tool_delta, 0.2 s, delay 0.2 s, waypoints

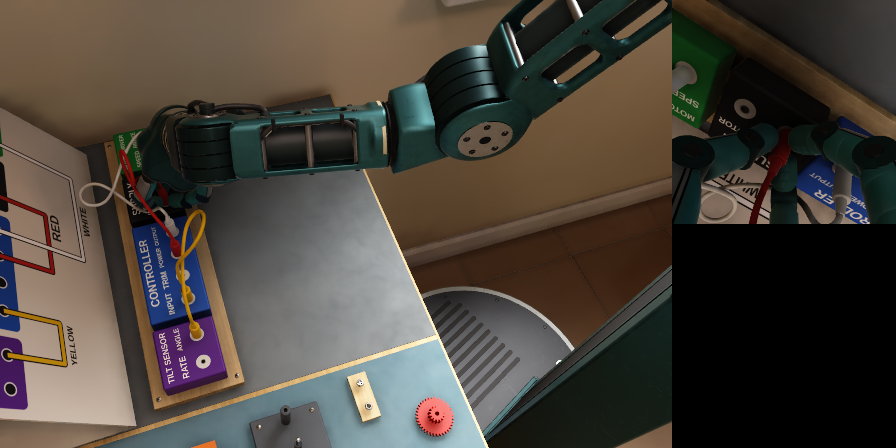R -188 699 463, -32 95 6, 29 15 -94, 10, tips 0 -14 153, 11 6 151, -11 7 152. Base. Camera 757, 5 85 52, 100 -6 0

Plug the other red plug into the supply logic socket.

R502501497500500500513t500495499i505503501m494504500 B501500500
